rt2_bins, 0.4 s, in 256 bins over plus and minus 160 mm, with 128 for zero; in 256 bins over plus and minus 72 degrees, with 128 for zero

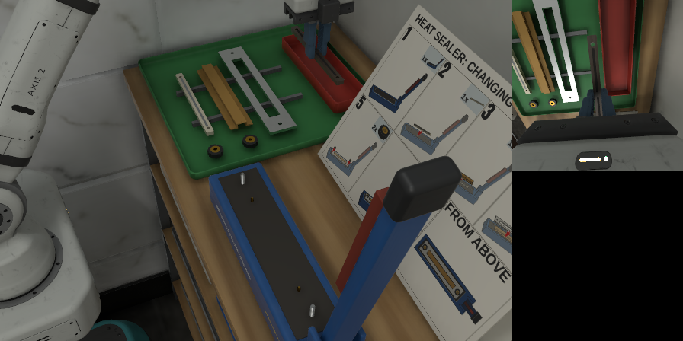R 667 76 122, 0 0 -100, 99 -10 0, 13. Base. Camera 157 -687 717, 32 63 -70, 89 -46 -1

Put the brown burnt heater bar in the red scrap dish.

0 171 171 113 128 128 128 255 128 128 128
